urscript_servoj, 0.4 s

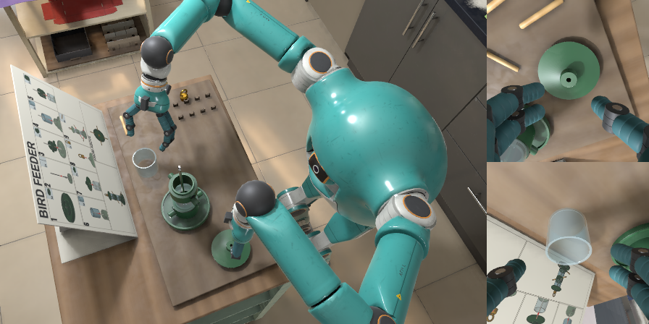R joints 119 86 -72 102 108 -71 -92, 570 -217 120, 32 35 -88, -73 68 1, 80, tips 0 -49 145, 12 48 147, -12 48 147. L joints 132 67 -75 112 -69 92 137, 452 114 123, 9 -5 -99, 48 88 0, 44, tips 0 31 146, 12 -30 147, -12 -30 147. Torso joints 380. Base. Camera 597 357 1019, -23 -41 -88, -93 37 7
servoj([2.0742, 1.4928, -1.2609, 1.7786, 1.8922, -1.2365, -1.6017]) # right
rq_move(93) # right
set_thumb([0.000, -0.049, 0.145]) # right
set_index([0.012, 0.048, 0.147]) # right
set_middle([-0.012, 0.048, 0.147]) # right
servoj([2.3086, 1.1753, -1.3011, 1.9473, -1.1956, 1.6131, 2.3902]) # left
rq_move(167) # left
set_thumb([0.000, 0.031, 0.146]) # left
set_index([0.012, -0.030, 0.147]) # left
set_middle([-0.012, -0.030, 0.147]) # left
set_torso([0.380])
set_base([0.000, 0.000, 0.0000])

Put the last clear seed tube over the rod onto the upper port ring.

servoj([2.0855, 1.4856, -1.2983, 1.7776, 1.8880, -1.2107, -1.6038]) # right
rq_move(88) # right
set_thumb([0.000, -0.051, 0.145]) # right
set_index([0.012, 0.049, 0.147]) # right
set_middle([-0.012, 0.049, 0.147]) # right
servoj([2.3070, 1.1746, -1.3024, 1.9472, -1.1970, 1.6123, 2.3898]) # left
set_middle([-0.012, -0.029, 0.147]) # left
set_base([0.000, 0.000, -0.0001])
